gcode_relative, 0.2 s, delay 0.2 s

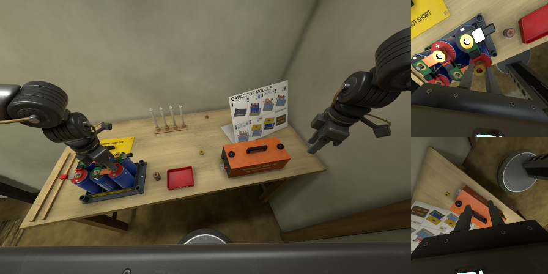R 406 -369 299, 0 0 -100, -87 49 0, 37. L 391 367 200, -1 0 -100, -50 -87 0, 27. Base. Camera 128 -1 674, 65 -1 -76, -1 -100 0

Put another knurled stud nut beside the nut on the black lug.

T2 G91 G1 X-1.1 Y-0.2 Z-0.9 A0.0 B0.0 C0.0 S0.1
